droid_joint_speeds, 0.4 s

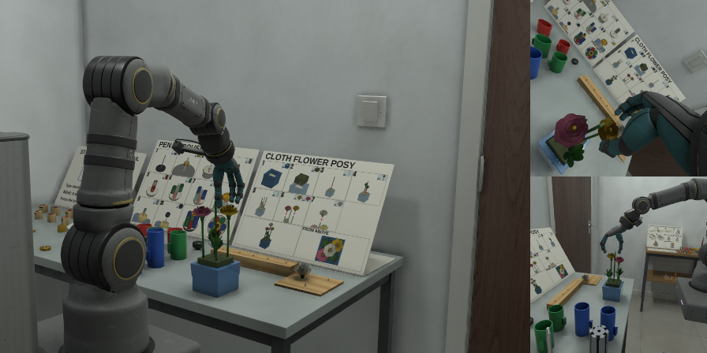R joints -5 3 11 107 -7 34 10, 496 126 210, -1 0 -100, 98 17 -1, 48, tips 12 9 104, 18 69 105, 3 70 105. Torso joints 490. Base. Camera -529 -756 491, 79 59 -16, 61 -80 2

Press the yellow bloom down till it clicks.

[0.00, 0.00, 0.00, 0.01, 0.00, 0.00, 0.00, 0.45, 0.000, 0.008, 0.000, 0.000, -0.008, 0.000, 0.000, -0.008, 0.000, 0.000, 0.000, 0.000, 0.000]
